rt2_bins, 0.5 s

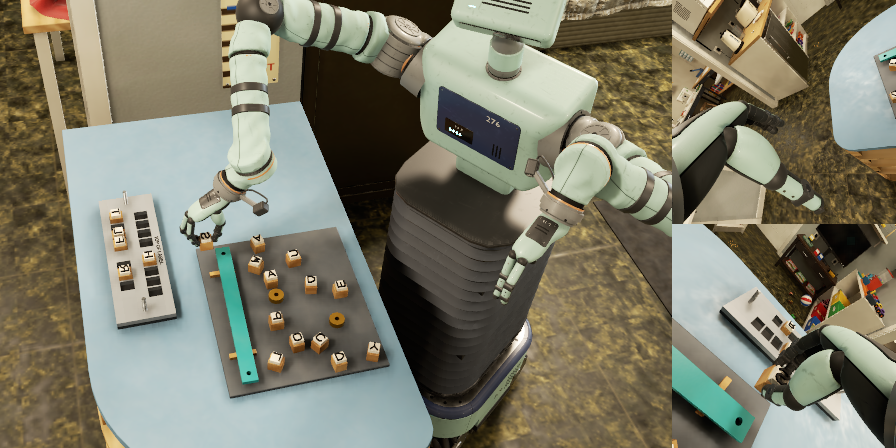R 598 -286 90, -1 1 -100, 82 -58 -1, 21, tips 14 22 104, 18 55 105, 4 56 105. L 484 283 336, 0 0 -100, -100 0 0, 81, tips 13 10 103, 18 -89 104, 3 -90 105. Base. Camera 1359 541 1308, -57 -39 -72, -63 77 8

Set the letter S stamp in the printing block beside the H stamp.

0 189 87 126 127 128 130 236 127 129 127 128 128 128 128 128 128 128 128 128 128 128 128 0 128 128 128 128 128 128 128 128 128 128 128 128
